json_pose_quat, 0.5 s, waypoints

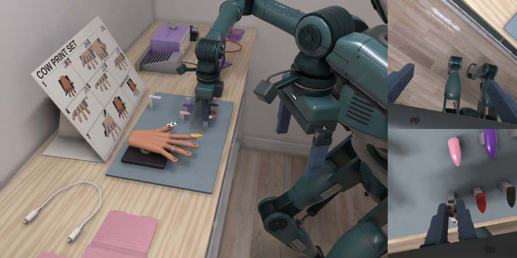R 423 -217 60, 1 0 -100, -40 -92 0, 14. L 367 218 277, 0 0 -100, 0 -100 0, 110. Base. Camera 635 644 666, -16 -78 -60, -98 19 1
{"right": {"position": [0.423, -0.217, 0.060], "rotation": [0.001, 0.979, -0.206, 0.003], "gripper": 0.014}, "left": {"position": [0.367, 0.218, 0.277], "rotation": [0.000, 1.000, 0.001, 0.000], "gripper": 0.110}, "base": [0.000, 0.000, 0.000]}

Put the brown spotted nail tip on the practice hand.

{"right": {"position": [0.435, -0.190, 0.090], "rotation": [0.001, 0.978, -0.206, 0.003], "gripper": 0.009}, "left": {"position": [0.367, 0.219, 0.277]}}
